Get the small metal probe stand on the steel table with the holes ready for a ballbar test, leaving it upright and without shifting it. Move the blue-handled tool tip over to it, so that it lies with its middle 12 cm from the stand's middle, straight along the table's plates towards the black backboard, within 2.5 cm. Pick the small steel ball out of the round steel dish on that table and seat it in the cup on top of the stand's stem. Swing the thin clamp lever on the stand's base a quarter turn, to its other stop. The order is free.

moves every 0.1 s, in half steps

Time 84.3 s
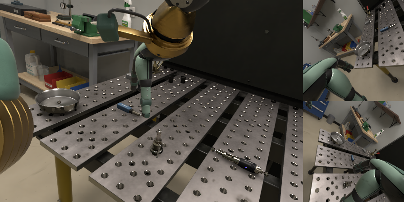C526 R499537332500600500480500598081t513490603i520589604m505590605e458473305 L422544337500600500520500402081t513510603i518411604m503411605e375481300

R497500497 L497500497
hold
Ri501500500
Rm501500500
Ri502500500m502500500
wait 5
R500500500
R506502508499498496500
R515508521497496490500e507506515
R522516539495494484500e509510521
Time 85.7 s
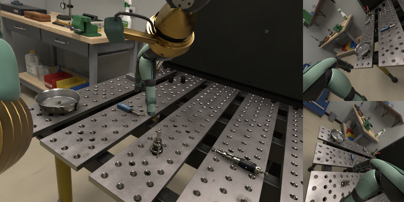C526 R502539336505600498478503598081t513490603i520589604m505590605e459474307 L422543336500600500520500402081t513510603i518411604m503411605e375481300

R525524559495492478500e513514528
R524530583497488474500e515520537
R518534604501486473500e519526542
R506540624508488475500e521530545
R487544639516490479500e524536545
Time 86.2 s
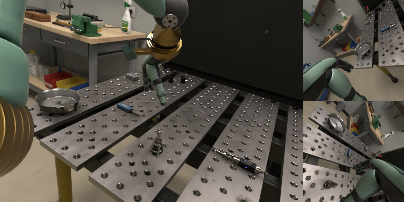C526 R508548364527596499469509595081t513490603i520589604m505590605e463480316 L423543337500600500520500402081t513510603i518411604m503411605e375481300

R466546652524492485500e525542547
R446542652532498495500e527546545
R431534647535508505500e529548541
R425524633537516514500e529552538
R430512617537526524500e529554536
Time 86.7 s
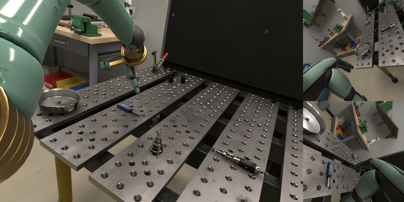C526 R492558404526594523477483596081t513490603i520589604m505590605e469492328 L422544337500600500520500402081t513510603i518411604m503411605e375481300

R442500596534536532500e530554530
R460492577528542537500e529556526
R477490557522544539500e525554524
R494490541517546540500e521550519
R506494523509544539500
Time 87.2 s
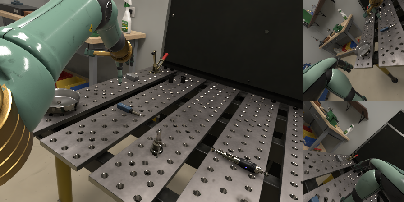C526 R484557423505593535525465590081t513490603i520589604m505590605e475503333 L423543337500600500520500402081t513510603i518411604m503411605e375481300

R513496510505540535500
R516498500503534529500
R510500497501524523500
R508500494501516514500
R504500492501508507500
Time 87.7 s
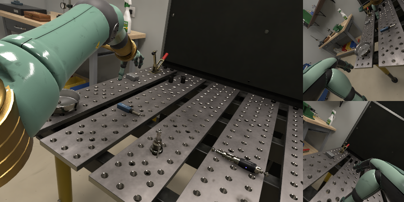C526 R488557424494593536553472580081t513490603i520589604m505590605e478509335 L422543337500600500520500402081t513510603i518411604m503411605e375481300

hold
hold
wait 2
R496504493 L500504497
R496514493e504528502 L500516497e501520504
R496530493e504544502 L497532497e500538503
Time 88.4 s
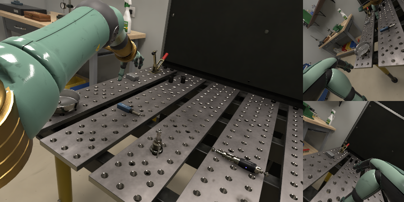C526 R488559424493593536554473580081t513490603i520589604m505590605e478511335 L423545337500600500519500402081t513510603i518411604m503411605e375482300

R499544493e501554502 L497544497e501548504
R498552491e498556504 L497552497e504548507
R498550491e498552504 L497550497e504548507
R496544493e500550503 L497544497e502546506
R496536493e501548502 L497538497e501542504
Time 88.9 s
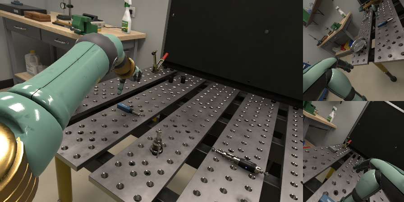C526 R488572425493593536554473580081t513490603i520589604m505590605e478523335 L423558337500600500520500402081t513510603i518411604m503411605e376494301

R498534491e500544503 L497536497e503542503
R498534491e498544501 L497536497e501542502
R496528493e500544500 L497530497e500542500
R496514493e503532500 L499514498e498530501
hold
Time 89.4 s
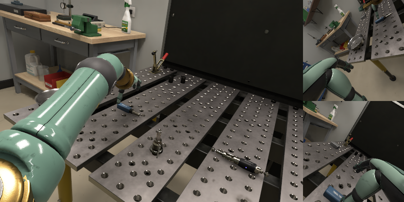C526 R488580425493593536554473580081t513490603i520589604m505590605e479532335 L422566337500600500520500402081t513510603i518411604m503411605e375504300

L499500496
hold
hold
R496508493t500502501i500496501m500498500
R497512490t500510501i500487501m500489500
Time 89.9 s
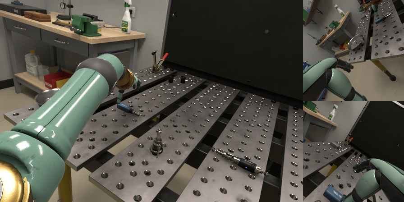C526 R488580424493593536554473580081t513490603i520588605m505589605e479532335 L423566336500600500520500402081t513510603i518411604m503411605e375503300

R497514490502502499500t500512501i500486501m500488500
R495514491t500511501i500489500m500488500
R495514491500502500500t500508499i500490500m500488500
R497514490500502500500t500506499i500489500m500488500
R497514490500502500500t500508499i500494500m500489500
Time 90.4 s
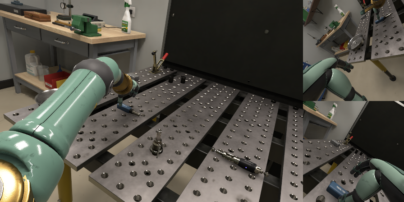C526 R488584424494593537555472579051t513505605i520568606m505570605e477533335 L422566337500600500520500402081t513510603i518411604m503411605e375503300

R495514491500502500500t500510500i500495500m500495500
R496514493t500501500m500499500
R498514491t500505500i500494499m500496499
R498514491i500499500m500498500
R496514493
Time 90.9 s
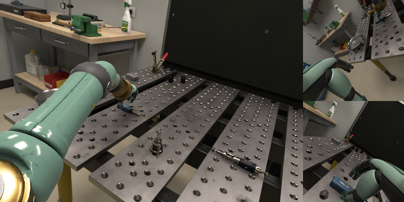C526 R487588424494593537556473578036t513513605i520561605m505562605e476535336 L423566337500600500520500402081t513510603i518411604m503411605e375503300

R496514493t500505500i500499500m500498500
R498514491i500495500m500496500
R498512491t500505500i500494500m500495500
R498510491t500505500i500495500m500495500
R496506493t500505500i500494500m500495500
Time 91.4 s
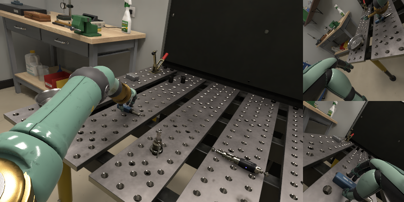C526 R487592424494593537556473578025t513520605i520556606m505558605e475537337 L423566337500600500520500402081t513510603i518411604m503411605e375503300

R496502493t500505500i500494500m500495500
Rt500505500i500494500m500495500
Rt500499500i500499500m500495500
Rt500503499i499496499m500499499
Rt501510497i499494498m500497498
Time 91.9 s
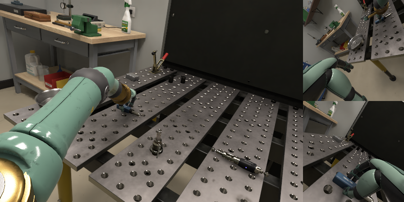C526 R487592424494593537556473578019t513521605i520553606m505552606e475538337 L423566336500600500520500402081t513510603i518411604m503411605e375503300

Rt501517495i499491497m500495497
Rt501518495i499491497m500494498
R500490490m500493498
R501474489i498491497m499493497
R512462483
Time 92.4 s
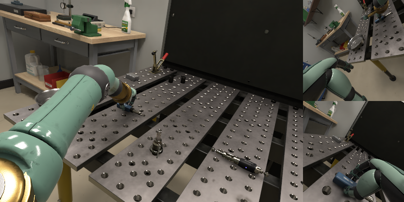C526 R488590423494593536556473578016t512524604i520552606m506552605e475536336 L423566337500600500520500402081t513510603i518411604m503411605e375503300

R525458474t502516495
R541466464
R557482456
R569496449500498500500
R575502444e489484496
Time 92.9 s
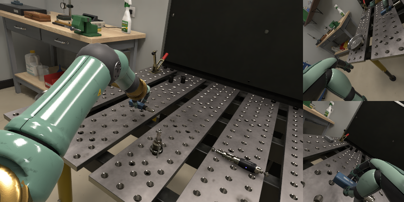C526 R501583415494593537555472579015t512524604i520552606m505552605e480525332 L423566336500600500519500402081t513510603i518411604m503411605e375503300

R578500441e489492499
R580498440
R578500441502498499500
R571504447
R558512458e547510488
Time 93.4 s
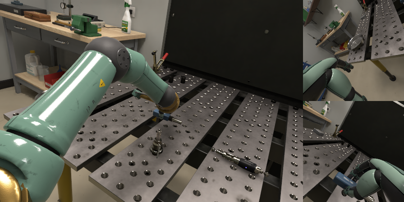C526 R523584401493592537554472580015t512524604i520552606m505552605e485522329 L423566336500600500519500402081t513510603i518411604m503411605e375503300

R540524467499500498500
R522530479
R508528488
R501522494
R498516494
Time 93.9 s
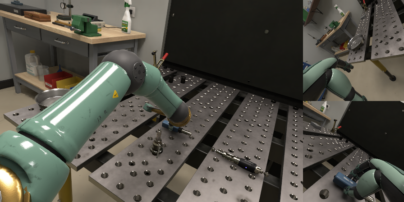C526 R530591397494593537553472580015t512524604i520552606m505552605e490526329 L422566337500600500520500402081t513510603i518411604m503411605e375503300

R498510494
Rt503517495m500494498
hold
hold
hold
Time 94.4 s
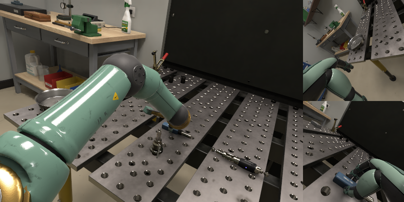C526 R530592397494593537553472580016t513524604i520552606m505552605e490527329 L423566337500600500520500402081t513510603i518411604m503411605e375503300

hold
R494498492
R492496491
hold
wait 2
R496500495t501509498i499495499m500497499
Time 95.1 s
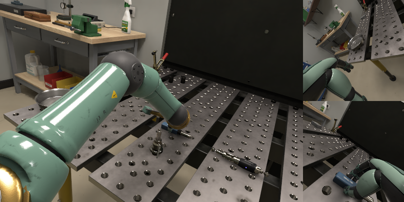C526 R529592396494593537553472580016t513524605i520552606m505552605e490527329 L423566337500600500520500402081t513510603i518411604m503411605e375503300

Rt500501500i500499500m500499500
Rt500499500i500501500m500501500
Rt500498500i500503500m500503500
Rt500497500i500504500m500504500
Rt500495500i500508500m500506500
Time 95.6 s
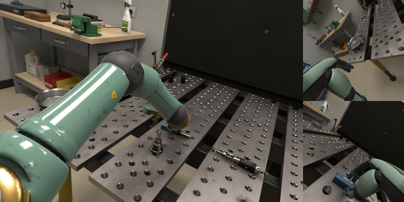C526 R529592396494593537553472580022t512521605i520555606m505555605e490527329 L423566337500600500520500402081t513510603i518411604m503411605e375503300

Rt500497500i500506500m500505500
R497500497
hold
hold
R496488495t500494500i500506500m500507500
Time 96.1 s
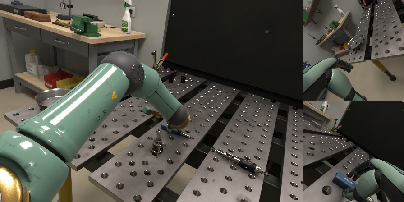C526 R529592397494593537553472580030t512518605i520561606m505560605e490527329 L423566337500600500520500402081t513510603i518411604m503411605e375503300

R496470495t500486500i500515500m500515500
R498456491501500502500t500478500i500522500m500522500
R505452483503500503500t500477498i500520499m500523500
R513462471506502511500i500513498
R523476458511506520500i500506498
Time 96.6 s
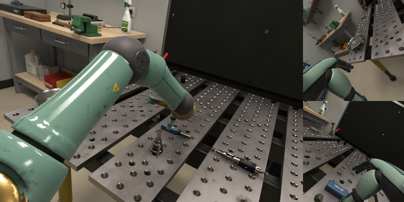C526 R531582394490592539555472579081t512492604i520586605m505587606e492519324 L422566336500600500520500402081t513510603i518411604m503411605e375503300

R529486448513506525500
R532490441516506529500
R528496436518508532500
R517504432518508532500
R504514435517506530500
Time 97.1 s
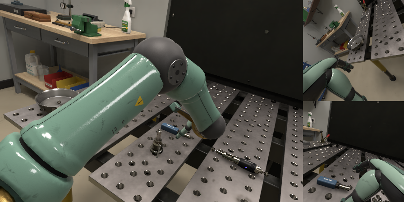C526 R538580379470579553567478571081t512489603i520587605m505590606e504517313 L423566336500600500519500402081t513510603i518411604m503411605e375503300

R492522439517506530500
R485524447514506527500
R484522459511506522500e513516494
R487516472508504516500e507516505
R490510482506502511500
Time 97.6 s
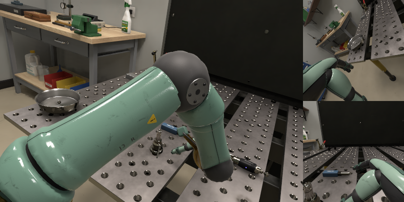C526 R535585367457563564575485565081t512489603i520587605m505590606e509519308 L423566336500600500519500402081t513510603i518411604m503411605e375504300

R494506489
R495502494
hold
hold
hold
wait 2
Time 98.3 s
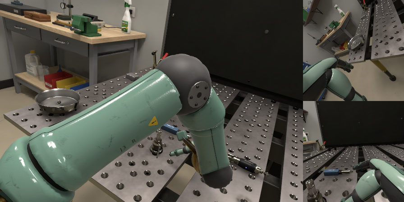C526 R534586366456561565575486564081t512489603i520588605m505590606e510520307 L423566337500600500520500402081t513510603i518411604m503411605e375504300

R500498500
hold
hold
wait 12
R488510504
R480520514501498502500
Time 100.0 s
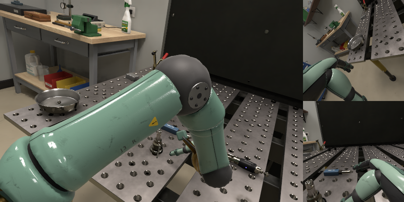C526 R534587367456561565575486564081t512489603i520588605m505590606e510521308 L423566336500600500520500402081t513510603i518411604m503411605e375504300

R477522516
R480518514
R482514510
R485510507
R487506503
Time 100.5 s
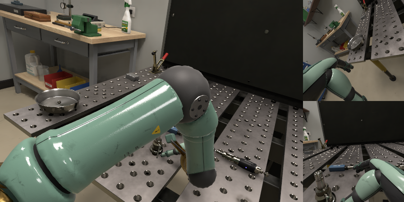C526 R529592371455561565575486565081t512489603i520588605m505590606e511524309 L423566337500600500520500402081t513510603i518411604m503411605e375504300

R487502500
R489500499
R487498497t501500500
R488496494
R488494494
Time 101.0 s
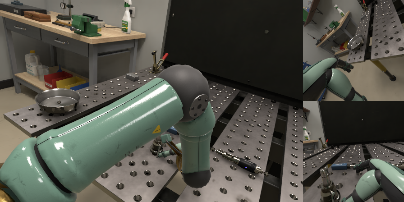C526 R527592371455561565575486565081t510493604i520588605m505590606e510523309 L423566337500600500519500402081t513510603i518411604m503411605e375504300

R487494493t503496499
R487494493t505494499
R487492493t506492498
R485490491t507490497
R485486491t509488497
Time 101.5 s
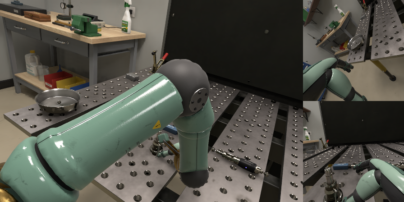C526 R525591370455561565575486565080t508496604i520588605m505590606e509521309 L423566337500600500520500402081t513510603i518411604m503411605e374503300

R487484493t509487496
R491486495t509489496
R495488494t507494497
R497488497t504498499
R500488500t503501500
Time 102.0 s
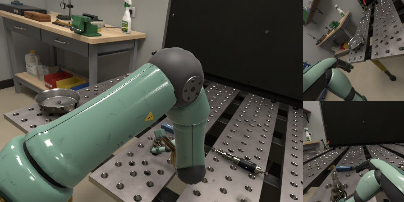C526 R523588369455561565575486565081t518482600i520588605m505590606e507519309 L422566336500600500520500402081t513510603i518411604m503411605e375504300

R500490500t502503501
R499490498t503504502
Rt503506502
Rt504507502
Rt505507502
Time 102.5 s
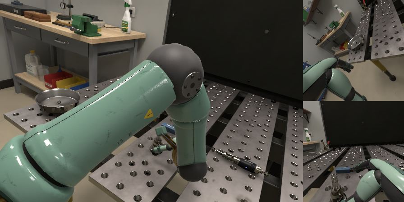C526 R524587369455561565575486565081t514485601i520588605m505590606e507518309 L423566336500600500519500402081t513510603i518411604m503411605e375504300

Rt503508502
Rt501508502
Rt503509503
Rt501508502
Rt504507502
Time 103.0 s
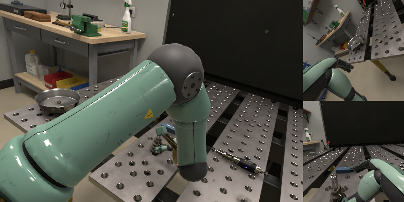C526 R524586369455561565575486565081t512492603i520588605m505590606e507518309 L423566336500600500519500402081t513510603i518411604m503411605e375504300

hold
Rt503504501
Rt505503501
hold
Rt503502500
R497498500t505501500
hold
Rt503502500
R497498497500500500500t505502500
Rt504502500
Rt501502500
Rt505502500
Rt505501500
Rt502502501
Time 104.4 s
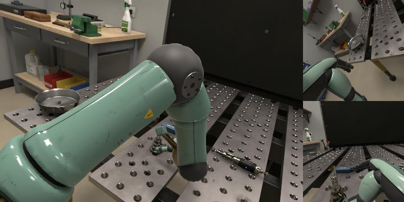C526 R524587369455561565575486565081t512492602i520588605m505590606e507518309 L423566336500600500520500402081t513510603i518411604m503411605e375504300

R497498500t505501501
Rt504502501
Rt505502500
Rt503502500
Rt505502500
